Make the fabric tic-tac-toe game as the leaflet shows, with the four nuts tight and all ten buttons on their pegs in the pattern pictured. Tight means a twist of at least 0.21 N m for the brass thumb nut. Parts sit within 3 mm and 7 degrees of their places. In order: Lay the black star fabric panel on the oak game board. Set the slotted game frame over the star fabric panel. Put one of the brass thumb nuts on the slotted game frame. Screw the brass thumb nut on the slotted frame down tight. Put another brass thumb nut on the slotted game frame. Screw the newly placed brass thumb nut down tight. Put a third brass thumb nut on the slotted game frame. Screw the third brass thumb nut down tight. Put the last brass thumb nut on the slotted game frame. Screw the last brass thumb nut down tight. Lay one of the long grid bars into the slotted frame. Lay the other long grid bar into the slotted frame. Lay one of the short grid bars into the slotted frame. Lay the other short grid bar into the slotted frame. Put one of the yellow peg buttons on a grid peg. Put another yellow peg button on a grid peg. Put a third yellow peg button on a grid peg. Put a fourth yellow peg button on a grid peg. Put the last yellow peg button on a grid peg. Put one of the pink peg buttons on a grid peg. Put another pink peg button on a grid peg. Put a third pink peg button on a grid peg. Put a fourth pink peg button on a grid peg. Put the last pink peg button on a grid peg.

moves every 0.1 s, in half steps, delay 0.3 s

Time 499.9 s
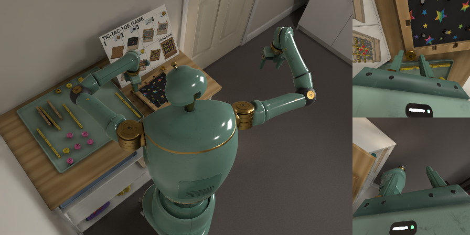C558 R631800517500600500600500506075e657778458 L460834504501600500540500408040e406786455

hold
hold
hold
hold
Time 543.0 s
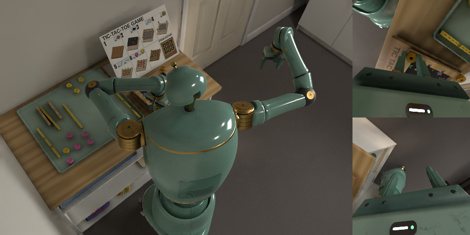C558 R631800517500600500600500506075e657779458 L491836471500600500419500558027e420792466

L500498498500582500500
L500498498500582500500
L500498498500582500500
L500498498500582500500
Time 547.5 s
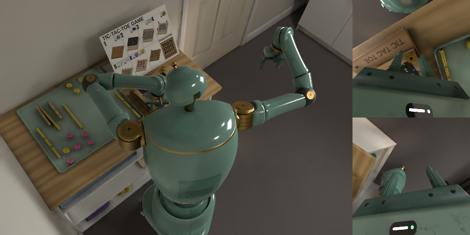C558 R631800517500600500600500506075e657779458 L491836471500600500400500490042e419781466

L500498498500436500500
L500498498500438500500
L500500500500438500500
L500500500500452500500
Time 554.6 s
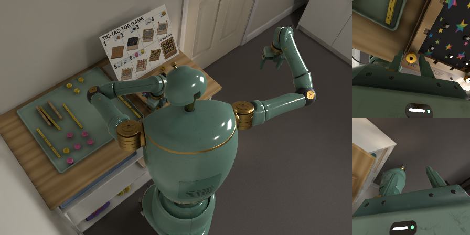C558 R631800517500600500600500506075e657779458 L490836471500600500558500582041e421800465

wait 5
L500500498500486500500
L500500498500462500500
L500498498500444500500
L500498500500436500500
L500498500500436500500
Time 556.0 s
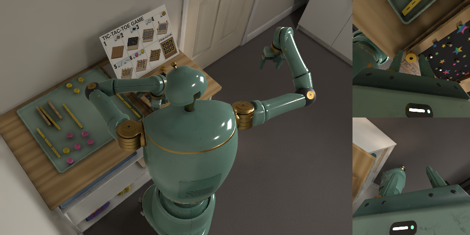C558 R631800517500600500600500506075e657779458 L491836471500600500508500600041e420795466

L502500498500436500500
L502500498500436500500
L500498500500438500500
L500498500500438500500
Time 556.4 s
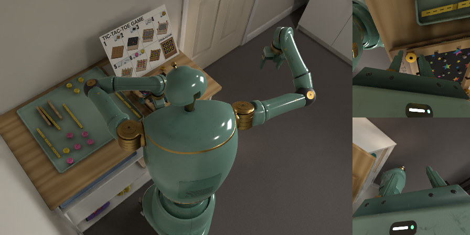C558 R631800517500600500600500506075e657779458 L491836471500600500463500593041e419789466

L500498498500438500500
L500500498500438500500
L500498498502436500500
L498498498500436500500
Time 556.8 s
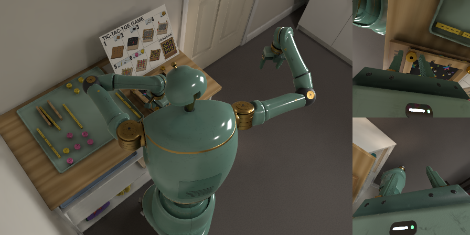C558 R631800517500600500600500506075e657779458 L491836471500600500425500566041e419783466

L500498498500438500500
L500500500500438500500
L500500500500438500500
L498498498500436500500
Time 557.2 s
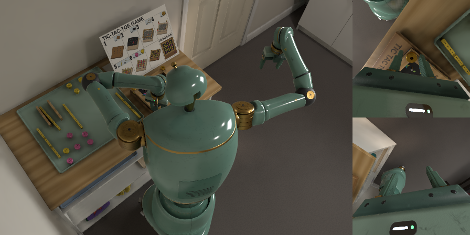C558 R631800517500600500600500506075e657779458 L491836471500600500403500525041e419778467

L498498498500436500500
L500498500500438500500
L500500500500438500500
L500500500500438500500
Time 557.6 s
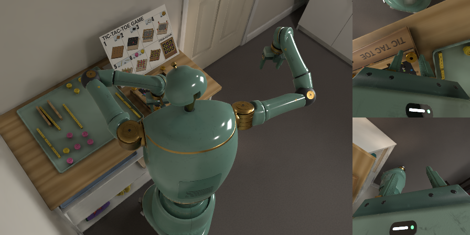C558 R631800517500600500600500506075e657779458 L491836471500600500402500479041e419773466

L500498498500436500500
L500498498500436500500
L500500498500452500500
L500500500500476500500
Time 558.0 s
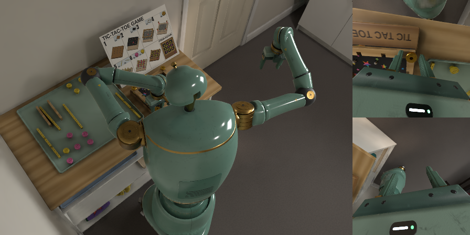C558 R631800517500600500600500506075e657779458 L491836471500600500422500437041e420768466

hold
hold
hold
hold
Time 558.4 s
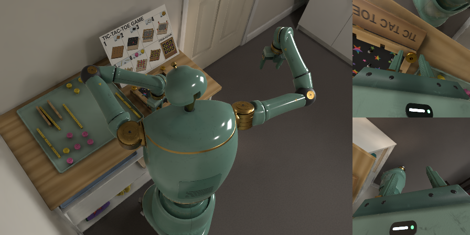C558 R631800517500600500600500506075e657779458 L491836471500600500443500418041e421765466

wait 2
L500498498500500500496
hold
L500498500500500500496
hold
L500500500500500500496
hold
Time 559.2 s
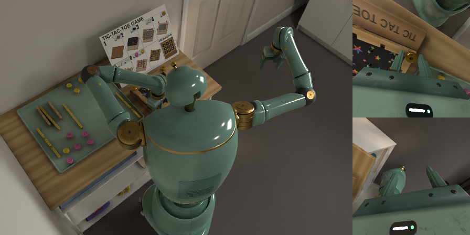C558 R631800517500600500600500506075e657779458 L491836471500600499443499418037e421765466

L500500498500500500496
hold
L502498500500500500496
hold
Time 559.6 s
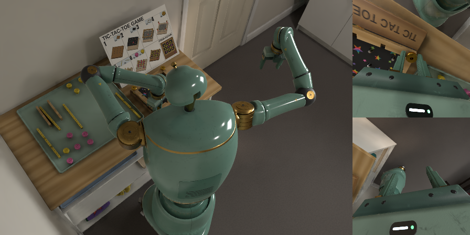C558 R631800517500600500600500506075e657779458 L491836471500600499443499418030e421765466

L500498500
hold
hold
hold
hold
hold
hold
L500498498
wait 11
L500498498500518500500
L500498500500550500500
L500498500500574500500
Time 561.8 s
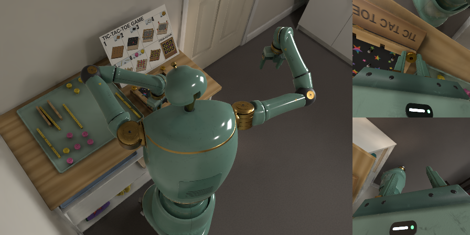C558 R631800517500600500600500506075e657779458 L491836471500600499443499418026e421765466

L500498500500582500500
L500498500500582498500
L500498500500580498500
L500498500502580500500
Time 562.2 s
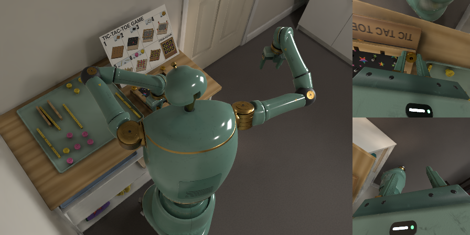C558 R631800517500600500600500506075e657779458 L491836471499600499420499440026e420768466

L502498500502582500500
L500500500500582500500
L500500500500580498500
L500500500500580498500
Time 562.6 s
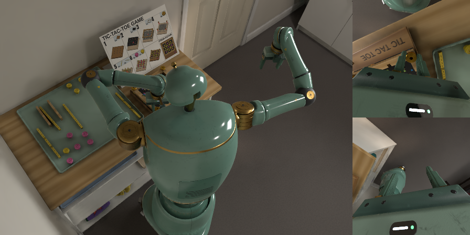C558 R631800517500600500600500506075e657779458 L491836471499600500400499495026e419773466

L500500500500582500500
L500498498500582500500
L500498498500582500500
L500498498500582500500
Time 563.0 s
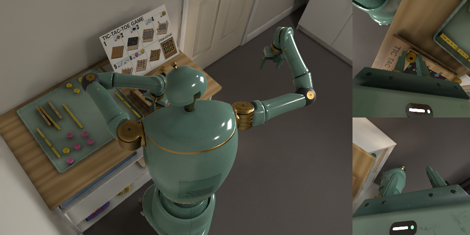C558 R631800517500600500600500506075e657779458 L491836471500600500414500552026e418779466

L500498498500582500500
L500500498500580498500
L500500498500582498500
L500500498500582500500
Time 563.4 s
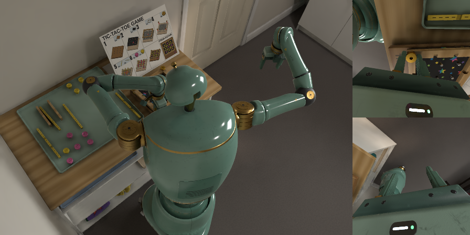C558 R631800517500600500600500506075e657779458 L490836471499600500459499591026e419785466

L500500500500582500500
L502500500500580500500
L502500500500564500500
L500500500500532500500
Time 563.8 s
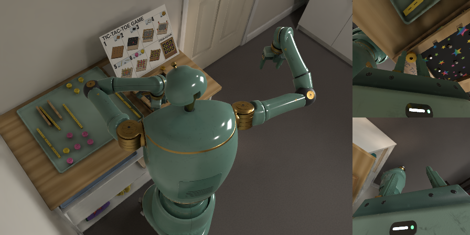C558 R631800517500600500600500506075e657779458 L490836471500600501517499598026e419791466

hold
hold
hold
L500500500500500500516
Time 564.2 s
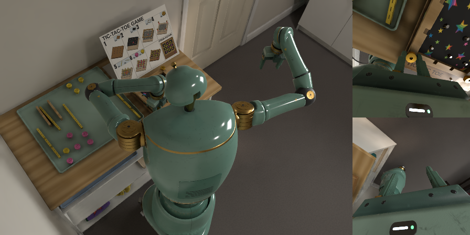C558 R631800517500600500600500506075e657779458 L490836471500600500558500582026e419795465

hold
hold
L500498498
hold
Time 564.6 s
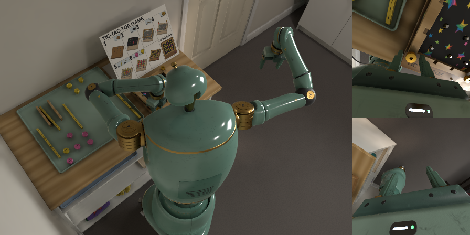C558 R631800517500600500600500506075e657779458 L490836471500600500558500582042e419795465

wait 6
L500500500500486500500
L500500500500462500500
L500498498500444500500
L500498498500438500500
L500498498500436500500
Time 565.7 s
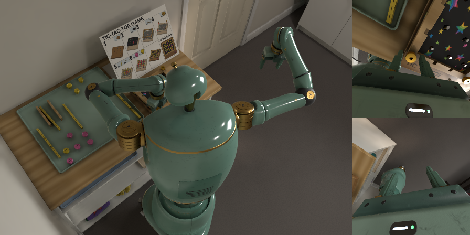C558 R631800517500600500600500506075e657779458 L490836471500600500552500586042e419795465

L500500500500436500500
L500500498500436500500
L500498500500438500500
L500498498500438500500
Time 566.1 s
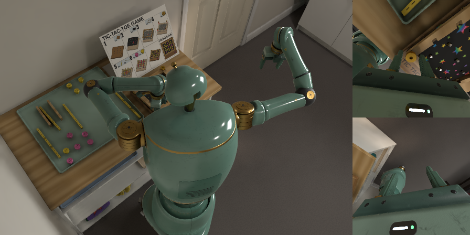C558 R631800517500600500600500506075e657779458 L491836471500600500508500600042e419790466

L500498498500436500500
L500498498500436500500
L500500500500438500500
L500500500500438500500
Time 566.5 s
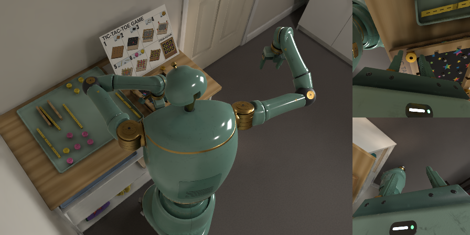C558 R631800517500600500600500506075e657779458 L491836471500600500463500593042e418785466

L498498500500438500500
L500498498500438500500
L500498498500438500500
L500500498500436500500
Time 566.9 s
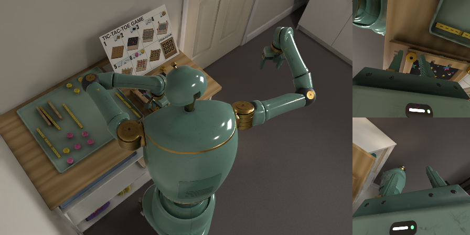C558 R631800517500600500600500506075e657779458 L491836471500600500425500566042e419779466

L500500498500436500500
L500498498500438500500
L500498500500438500500
L498498500500438500500
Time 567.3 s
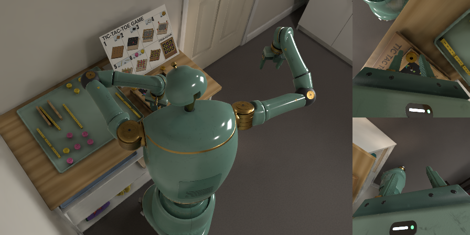C558 R631800517500600500600500506075e657779458 L491836471500600500403500525042e419774466

L500498500500438500500
L500500498500436500500
L500500500500436500500
L500498498500438500500
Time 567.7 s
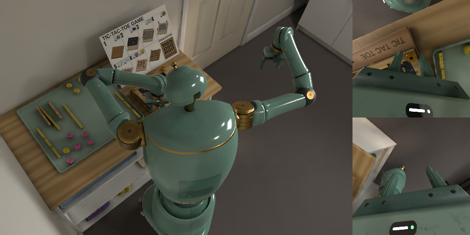C558 R631800517500600500600500506075e657779458 L490836471500600500402500480042e419770466

L500498500500438500500
L500500498500436500500
L500500498500450500500
L500498498500476500500
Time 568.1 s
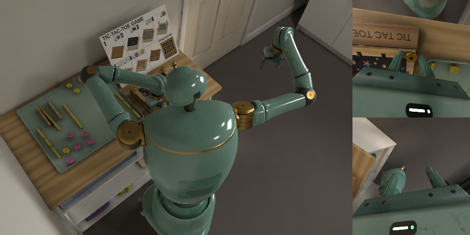C558 R631800517500600500600500506075e657779458 L491836471500600500422500438042e420765465

L500498500
hold
hold
hold
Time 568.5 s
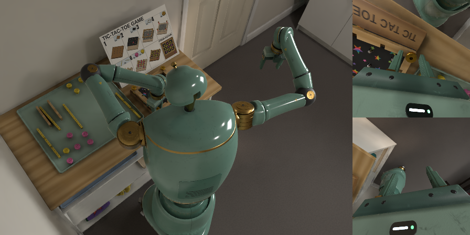C558 R631800517500600500600500506075e657779458 L491836471500600500443500418042e421761465

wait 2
L500500498500500500496
hold
L500500498500500500496
hold
L500498500500500500496
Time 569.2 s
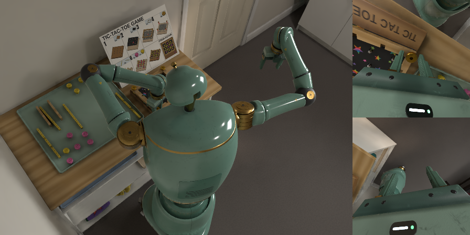C558 R631800517500600500600500506075e657779458 L491836471500600500442500418038e421761465

hold
L500498500500500500496
hold
L500500500500500500496
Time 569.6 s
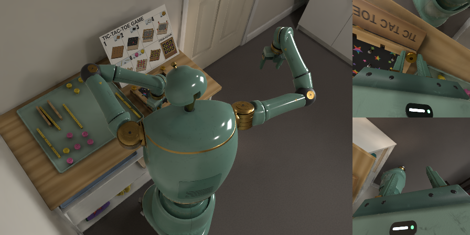C558 R631800517500600500600500506075e657779458 L491836471500600500442500418030e421761465

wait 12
L500498498
hold
hold
hold
hold
hold
hold
hold
L500498498500518500500
L500500498500550500500
L500500500500574500500
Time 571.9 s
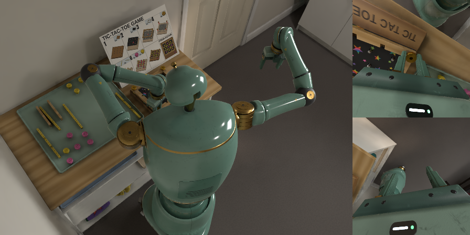C558 R631800517500600500600500506075e657779458 L491836471500600500442500418026e421761465

L500500500500580500500
L500500500500582500500
L500498500502582500500
L500498500502582500500
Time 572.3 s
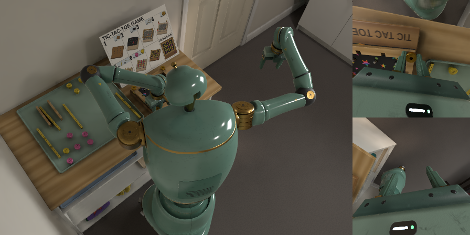C558 R631800517500600500600500506075e657779458 L491836471500600499416500446026e421764465

L500498500500580500500
L500498500500580500500
L500500500500582498500
L500500500500582498500
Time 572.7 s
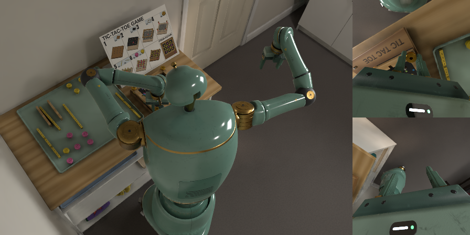C558 R631800517500600500600500506075e657779458 L490836471499600500400499503026e419770466

L500500500500582500500
L500500500500582500500
L500500500500582500500
L500498500500580500500
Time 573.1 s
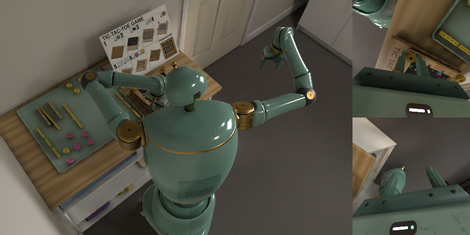C558 R631800517500600500600500506075e657779458 L490836471500600500419500559026e418776466

L500498500500580500500
L500500500500582498500
L500500500500582498500
L500500498500582500496
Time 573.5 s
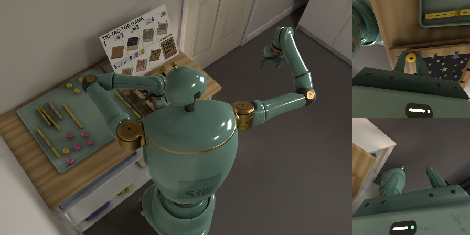C558 R631800517500600500600500506075e657779458 L490836471500600500466500594026e418782466

L500500498500580500500
L500500498500580500500
L500500498500564500500
L500500498500532500500
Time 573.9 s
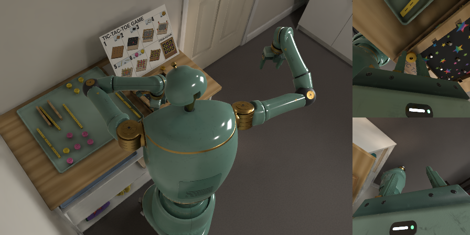C558 R631800517500600500600500506075e657779458 L490836471500600500525500597025e418788466

hold
hold
L500500498500500500517
hold
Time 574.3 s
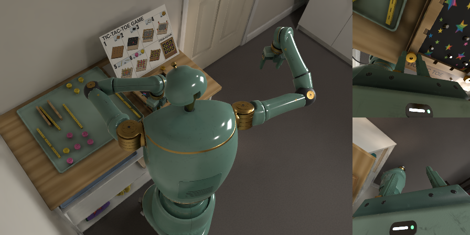C558 R631800517500600500600500506075e657779458 L490836471500600500558500582025e419792465

hold
L500498500
hold
hold
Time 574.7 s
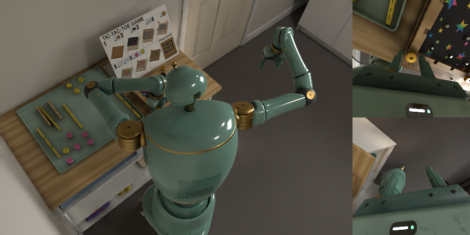C558 R631800517500600500600500506075e657779458 L490836471500600500558500582042e419792465

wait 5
L500500498500486500500
L500500498500462500500
L500498500500444500500
L500498500500436500500
L500500498500436500500
L500498498500438500500
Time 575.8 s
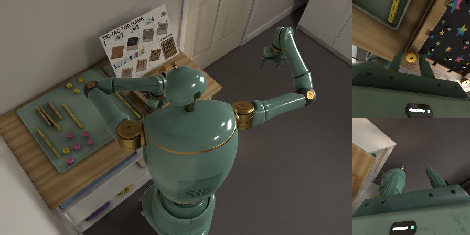C558 R631800517500600500600500506075e657779458 L490836471500600500547500588042e419791466

L500498500500438500500
L500498500500436500500
L500498500500436500500
L500500498500438500500
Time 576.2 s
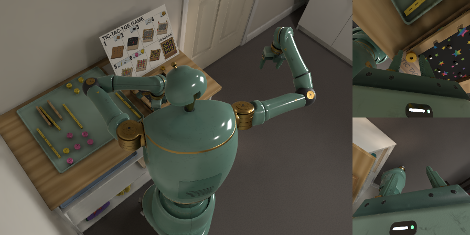C558 R631800517500600500600500506075e657779458 L490836471500600500503500600042e418785466

L500500498500438500500
L500498498500438500500
L500498498500438500500
L500498500500436500500
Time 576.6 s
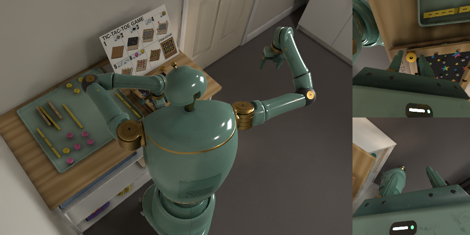C558 R631800517500600500600500506075e657779458 L490836471500600500457500590042e418780466

L500500500500436500500
L500500500500438500500
L500498498500438500500
L500498498500436500500
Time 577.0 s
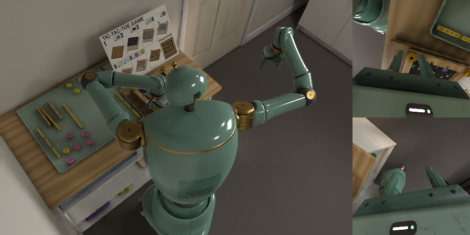C558 R631800517500600500600500506075e657779458 L490836471500600500421500562042e418775466

L500498498500438500500
L500498500500438500500
L500500500500438500500
L500500500500436500500
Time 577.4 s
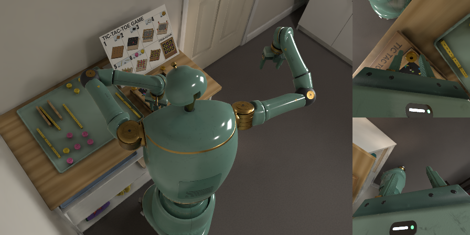C558 R631800517500600500600500506075e657779458 L490836471500600500402500520042e419771466

L500498498500436500500
L500498498500438500500
L500498498500438500500
L500500500500436500500
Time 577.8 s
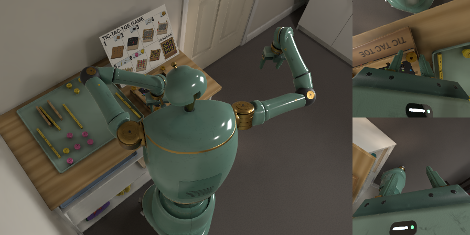C558 R631800517500600500600500506075e657779458 L491836471500600500404500474042e420766465

L500500500500436500500
L500500500500452500500
L500498498500476500500
hold
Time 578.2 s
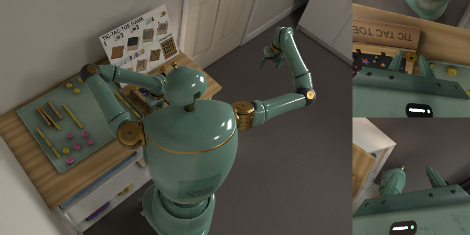C558 R631800517500600500600500506075e657779458 L491836471501600500426500433042e421761465

hold
hold
hold
hold
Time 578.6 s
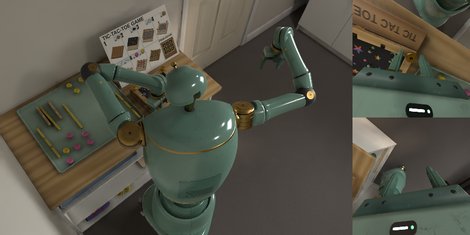C558 R631800517500600500600500506075e657779458 L491836471501600500442500418042e422759465

hold
L498498500500500500496
hold
L500500500500500500496
hold
L500500498500500500496
hold
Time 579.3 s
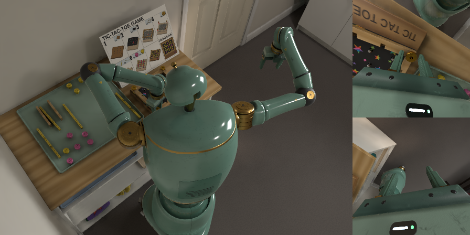C558 R631800517500600500600500506075e657779458 L490836471501600500442500418034e422759465

L500498500500500500496
L500498500
L500498498500500500496
hold
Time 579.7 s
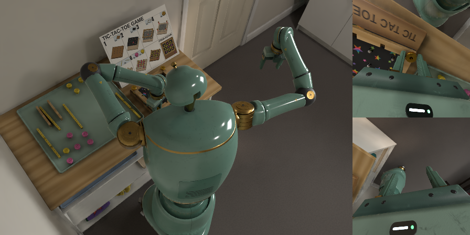C558 R631800517500600500600500506075e657779458 L490836471501600500442500418026e422759465

hold
hold
L500500500500500500496
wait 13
L500498498
hold
hold
L500498500500518500500
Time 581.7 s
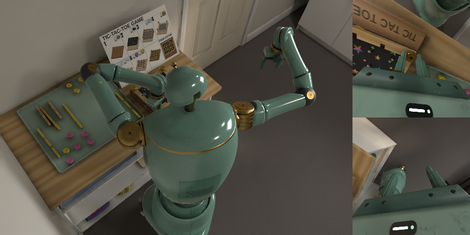C558 R631800517500600500600500506075e657779458 L490836471500600500442500418025e422759465

L500498500500550500500
L500498500500574500500
L500498500500582500500
L500498500500582500500
L500498500502580500500
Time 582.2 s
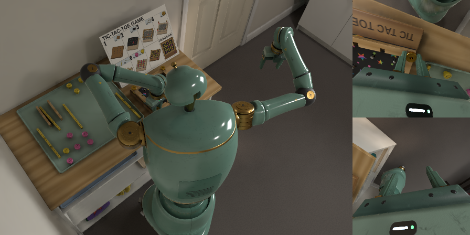C558 R631800517500600500600500506075e657779458 L490836471500600499425500434025e421761465

L502498500502580500500
L500498498500582500500
L500498498500582500500
L500500498500582500500
